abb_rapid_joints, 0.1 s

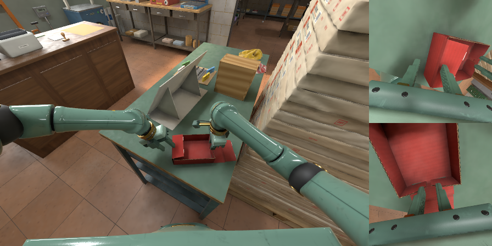R joints 40 23 -47 100 87 -131 6, 443 -138 56, 4 1 -100, 100 2 4, 23. L joints 83 34 -111 98 102 -45 73, 437 64 59, 1 -48 -88, 2 -88 48, 45. Torso joints 378. Base. Head -2 50. Camera 127 -2 590, 64 -2 -77, -3 -100 0
T_ROB_R: MoveAbsJ [40.0,23.1,-47.5,99.7,87.4,-130.6,5.7], vmax, fine, tool0;
T_ROB_R: g_MoveTo 23.2;
T_ROB_L: MoveAbsJ [83.2,33.9,-110.6,98.1,101.6,-45.3,73.1], vmax, fine, tool0;
T_ROB_L: g_MoveTo 44.5;
Set_torso [377.5];
Set_base [0.0,0.0,0.0];
Set_head [-1.8,50.1];

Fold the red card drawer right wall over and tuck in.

T_ROB_R: MoveAbsJ [39.6,22.8,-47.5,98.5,86.4,-129.9,4.5], vmax, fine, tool0;
T_ROB_R: g_MoveTo 24.9;
T_ROB_L: MoveAbsJ [83.3,33.0,-110.8,97.6,101.3,-45.6,74.0], vmax, fine, tool0;
T_ROB_L: g_MoveTo 44.3;
